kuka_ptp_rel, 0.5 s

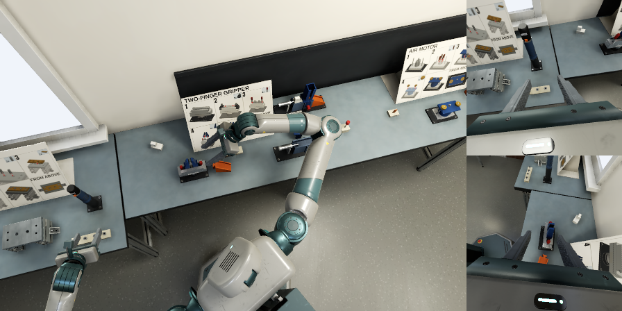R joints 88 66 -68 126 -76 66 -4, 524 -199 235, 27 59 -76, 91 -42 0, 70. L joints 87 82 -69 132 -97 66 28, 547 355 224, 61 -28 -74, -42 -91 0, 71. Torso joints 630. Base. Camera 39 57 1486, 30 -25 -92, -63 -78 0

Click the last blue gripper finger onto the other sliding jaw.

R: PTP_REL {A1 2.33, A2 1.46, A3 0.17, A4 1.04, A5 2.39, A6 0.95, A7 0.36}
L: PTP_REL {A1 0.06, A2 -0.01, A3 -0.13, A4 -0.02, A5 -0.04, A6 -0.05, A7 0.00}
